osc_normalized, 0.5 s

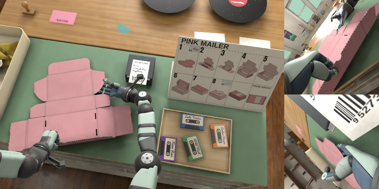R 710 -91 82, 37 84 40, 16 36 -92, 81, tips 14 17 91, 22 114 89, 4 114 97, -13 111 92. L 442 62 81, 3 -1 -100, -100 4 -3, 0, tips 13 -30 103, 17 -40 105, 4 -38 103, -9 -36 101. Base. Camera 224 -263 1100, 38 0 -92, 1 -100 1

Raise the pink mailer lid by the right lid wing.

[0.000, 0.000, 0.000, 0.000, 0.000, 0.000, -1.00, 0.000, 0.000, 0.000, -0.010, -0.021, 0.018, 0.000, 0.000, 0.000, 0.000, 0.000, 0.000, -0.016, 0.001, -0.111, 0.000, 0.000, 0.000, 1.00, 0.001, 0.001, 0.006, 0.000, 0.000, 0.000, 0.000, 0.000, 0.000, 0.000, 0.000, 0.000, 0.000, 0.000, 0.000]
